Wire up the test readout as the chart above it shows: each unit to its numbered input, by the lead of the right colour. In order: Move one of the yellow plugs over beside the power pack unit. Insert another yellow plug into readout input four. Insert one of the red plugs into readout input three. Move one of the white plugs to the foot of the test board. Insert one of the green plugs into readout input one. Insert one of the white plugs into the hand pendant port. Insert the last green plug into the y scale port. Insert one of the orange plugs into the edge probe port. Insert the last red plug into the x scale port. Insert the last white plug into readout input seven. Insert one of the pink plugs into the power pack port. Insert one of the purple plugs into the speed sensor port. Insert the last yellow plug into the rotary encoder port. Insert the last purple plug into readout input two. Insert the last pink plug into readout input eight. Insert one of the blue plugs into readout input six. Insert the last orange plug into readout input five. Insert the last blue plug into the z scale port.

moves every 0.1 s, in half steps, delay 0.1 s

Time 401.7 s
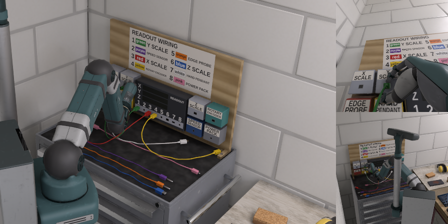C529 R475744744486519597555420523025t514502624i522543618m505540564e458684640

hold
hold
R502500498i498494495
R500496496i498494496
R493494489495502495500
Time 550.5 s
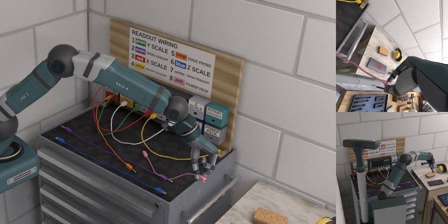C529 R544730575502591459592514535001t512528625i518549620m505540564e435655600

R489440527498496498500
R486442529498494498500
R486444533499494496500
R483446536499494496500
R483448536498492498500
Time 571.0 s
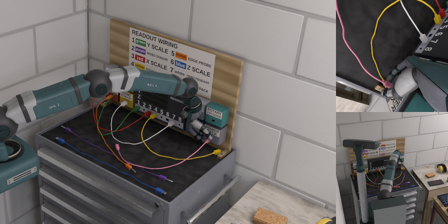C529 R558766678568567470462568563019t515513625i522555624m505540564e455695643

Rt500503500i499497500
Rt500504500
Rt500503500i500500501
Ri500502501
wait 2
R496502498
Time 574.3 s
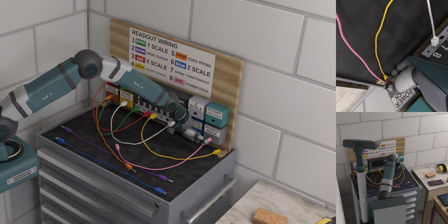C529 R556767674586546476485567573000t517534624i522548621m505540564e448676639

Rt500511496i498490494
hold
hold
R504498502t499499501i501492495
R503496506i501490494
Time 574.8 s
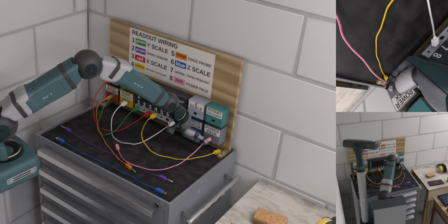C529 R556767675586546476485567573000t515532625i520546619m505540564e448676639

R503498506t501501501i500490494
R503498504t502505500i498490493
R503498504t502508499i498490493
R503500506t503511498
R505500507
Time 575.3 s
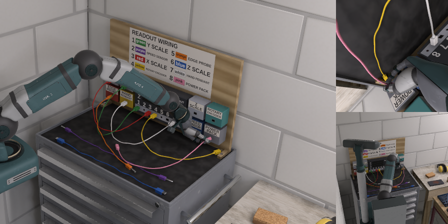C529 R557767675586546477484567573000t515530626i521542617m505540564e448677639

R507500509
R507500509t502508497i499499499
R509498511t502510496i499499498
R510498513t502511496
R512496514500498498500t504516494i500498498
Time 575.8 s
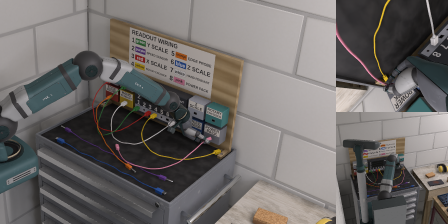C529 R557768675585547476484566573000t514529625i520541615m505540564e448678640

R512494514t505520494
Rt505517496i500499500
R510494513
R513494512
hold
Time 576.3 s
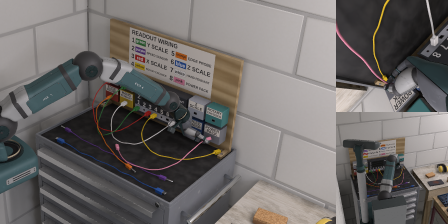C529 R556768676585546477484567573000t516532624i520542615m505540564e448678640

hold
R511492507
R509492505
R506494503500500498500
R504494500
R502494498
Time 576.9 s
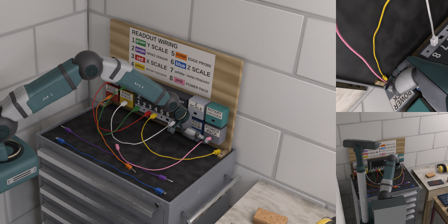C529 R556767676586546477484567573000t516533624i520543616m505540564e448677640

R500494496
hold
R500496498t503509498
Rt503508499
Rt503506499
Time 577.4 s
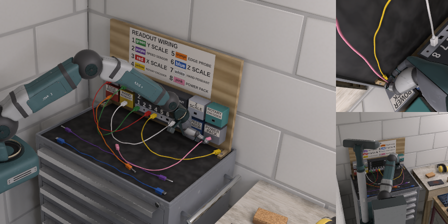C529 R556767675586546477484567573000t516535624i520544617m505540564e448676639

Rt500492500i500503503
Rt501491500i500504503
Rt501491499i499505503
Rt500488500i499508504
Rt499491500i498508504
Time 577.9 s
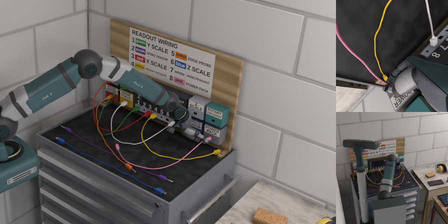C529 R556767675586546477484567573004t516524624i519547619m505540564e448676639

Rt499495500i498509504
Ri499509504
Ri499510504
Ri500509504
Ri501509504
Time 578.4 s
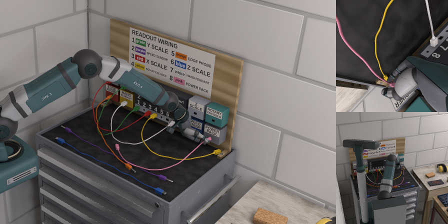C529 R556767674586546476484567573010t515519624i519550621m505540564e447676639

hold
Ri501508503
Ri500507503
Ri498505502
Ri498504502
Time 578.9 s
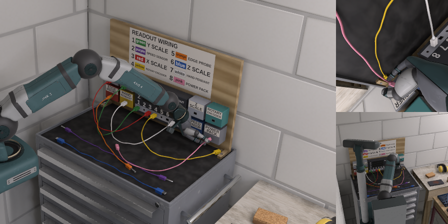C529 R556767674586546476484567573012t515519624i520553623m505540564e448676639

hold
R503498504498498498500i499504501
R501496504498496498500
R501496506498496498500t500501500
R503498508498496498500
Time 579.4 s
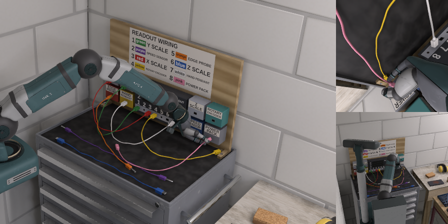C529 R555767674586545477484568572012t515519624i519552623m505540564e447675639

hold
R505498507
hold
Ri499504502
Rt501507500i501501501
Rt500509501
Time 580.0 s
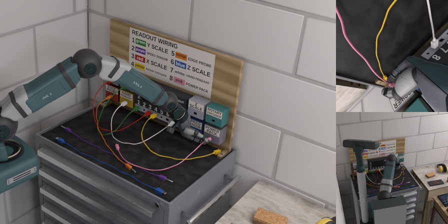C529 R555767675587544478483568571010t515520624i519551622m505540564e447675639

Rt500509501
R503498504500500500500t501509500
Ri501502502
hold
Rt500503499i501501501
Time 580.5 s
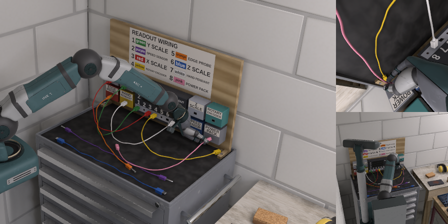C529 R555766675587545478483568571000t517532625i521549622m505540564e447675639

R504500502t500505499
Rt499506499
Rt499508499
Rt499508498i501501501
Rt498508498
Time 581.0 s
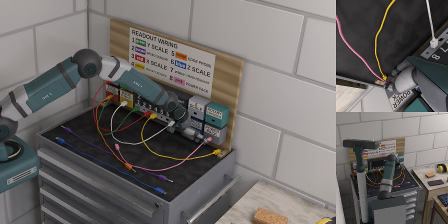C529 R556766675587544478483568571000t517534625i522550623m505540564e447676639

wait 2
R504500502
hold
R506500503
hold
R508502503
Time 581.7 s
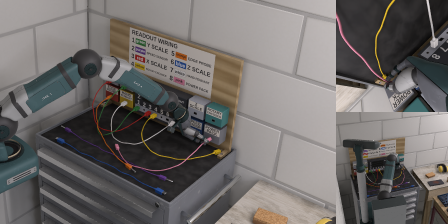C529 R556766675587544478483568571000t516535625i522551624m505540564e448676639

hold
R507500505
R507500507
Rt498498500
Rt498497499
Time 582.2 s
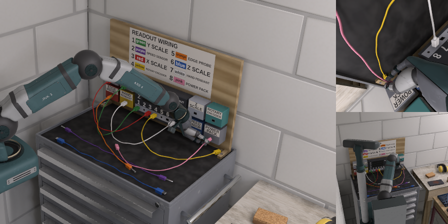C529 R556767675587545478483568571000t516535625i523551624m505540564e448677639

R505500507t497496499
Rt498497499
Rt499500500
Rt500502500
Rt501503500
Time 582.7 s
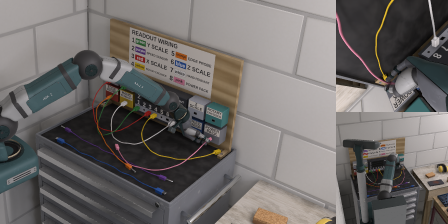C529 R557767675587545478483568571000t513531624i522548623m505540564e448677639

Rt501503500
R505500507t502505501
R507500507t502507501
R507500509t503508500
hold
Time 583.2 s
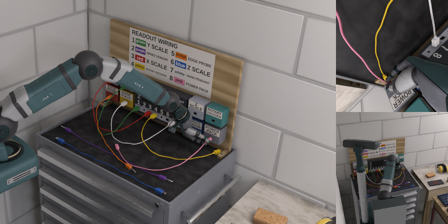C529 R557767676587545478483568571000t515534626i522550624m505540564e448677639

R507500509t502504498
Rt500501498
hold
hold
hold
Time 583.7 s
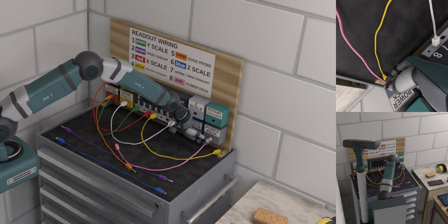C529 R557767676587545478483568571000t516533625i522549623m505540564e448678640

Rt500502499
Rt500503499
R507496507
R507494509t501505499
Rt501505500
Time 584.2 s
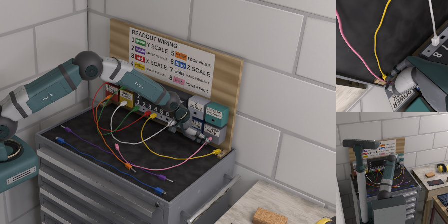C529 R557767676587545478483568571000t515533624i522549623m505540564e448678640

Rt501506500
hold
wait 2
R505498507
R503498504
R502500502
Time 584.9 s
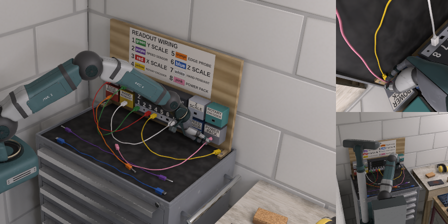C529 R557766676587545478483568571000t515535625i523550624m505540564e448677639

R500500502
R498500500t500499499
R496500498t500497498
R495500495
R495500495t501497498i500501500
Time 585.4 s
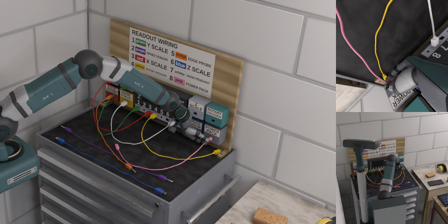C529 R556766675587544478483569571000t515532623i522551624m505540564e448676639

Rt501500500
R500500498t500501501
Rt500502501
Rt500502501
hold
hold
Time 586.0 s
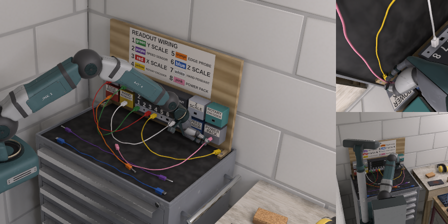C529 R556766675587544478483569571000t516534625i522552624m505540564e448676639

R498500498
R495500495
R495500493500500500500
R495500493
hold
hold
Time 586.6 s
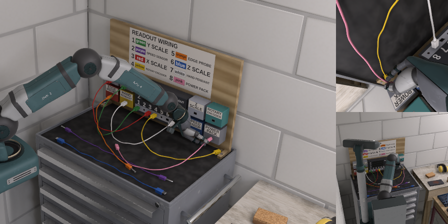C529 R555766673587544478483569571000t516534625i522552624m505540564e447674638

hold
Rt499488500i499502501
Rt498485500
Rt498485500i499502501
Rt498485500
hold
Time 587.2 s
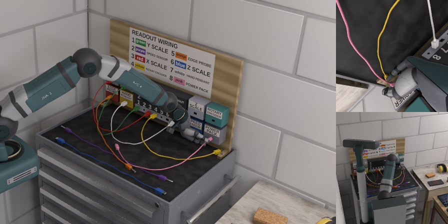C529 R555766673587544478483569571017t513515625i521554625m505540564e447675638

hold
hold
Rt500500499
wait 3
R490486501
R478474499502502502500
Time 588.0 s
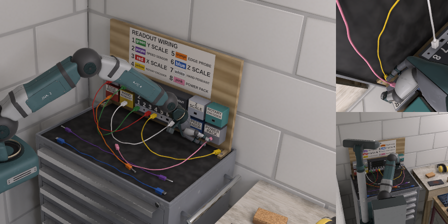C529 R555765674587544478483569571021t513511624i521554625m505540564e446673638

R461464493505508507500
R449460488509514511500
R452470482513522512500
R460482479516526514500
R468490478516530514500
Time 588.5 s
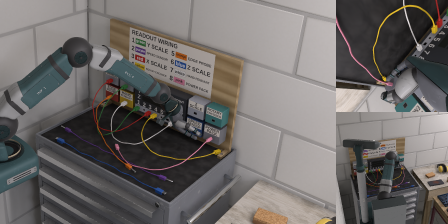C529 R544758670580553471488561578021t513511624i521554625m505540564e438663635

R472492478516530514500
R474494479517530512500
R477492477517530512500
R477494475517532512500
R477494473517532510500
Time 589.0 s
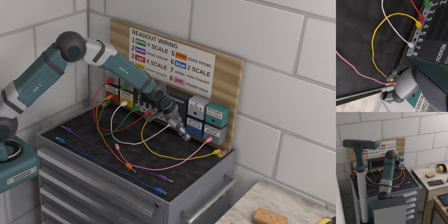C529 R536756664563567460505548588021t513511624i521554625m505540564e434658632

R477498471515530510500
R479498471515530510500
R480504469515532510500
R478506467515532508500
R478512465515532508500
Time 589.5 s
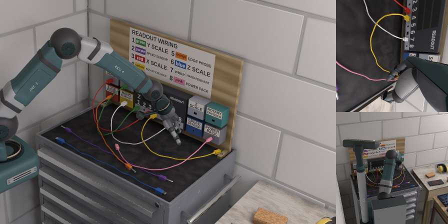C529 R528757655542579455530534589021t513511624i521554625m505540564e431654628

R478516463515532508500
R480520463515532508500
R480524465515532508500
R478526465515532506500
R478530463515532506500
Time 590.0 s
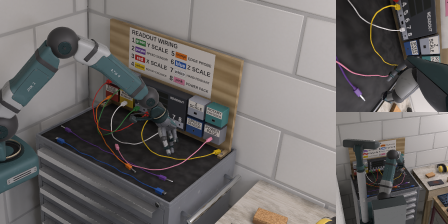C529 R522762646524587457552526581021t513511624i521554625m505540564e431653625

R480542463514532504500
R482552466514530504500
R487548472510524503500
R492536481506516501500
R495522489
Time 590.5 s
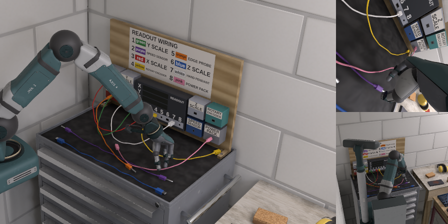C529 R517774638510592463571519568021t513511624i521554625m505540564e435655622

R498506498500502500500
hold
hold
Rt500502500i500495497
Rt500498500
Ri499495497
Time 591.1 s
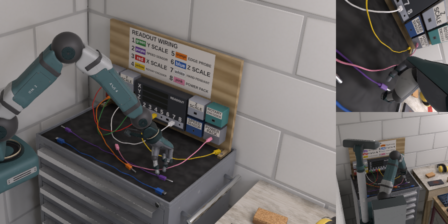C529 R517776637510593464572519567019t513511624i521550622m505540564e435656622

Ri499495497
Ri499495497
Ri500496497
hold
Ri500499499
hold
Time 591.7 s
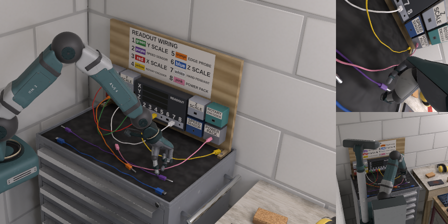C529 R517776637510593464572519567017t513510624i520544618m505540564e435656622

hold
R502506500500500500500
R504510500
R504512502
R502514502
R502512500
R500512500
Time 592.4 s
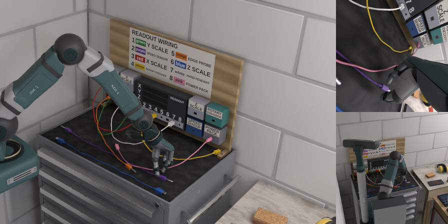C529 R517779638510593464572519567017t513510624i520544618m505540564e437658623

R500512500
R500512500
hold
hold
hold
